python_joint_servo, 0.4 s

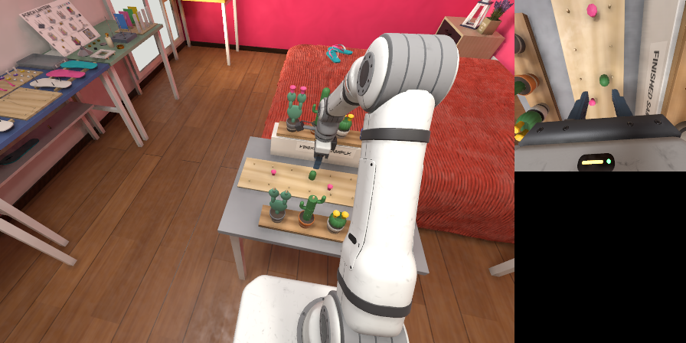R joints -4 36 102 0 42 97, 599 34 125, -1 0 -100, 100 -5 -1, 43. Torso joints 505. Base. Camera 0 163 752, 63 10 -77, 16 -99 0
arm.servo_j([-0.064, 0.626, 1.780, -0.004, 0.742, 1.685])
arm.gripper.move(0.043)
torso.move(0.505)
base.move(0.000, 0.000, 0.000)

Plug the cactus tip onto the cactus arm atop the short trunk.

arm.servo_j([-0.062, 0.759, 1.762, -0.006, 0.620, 1.686])
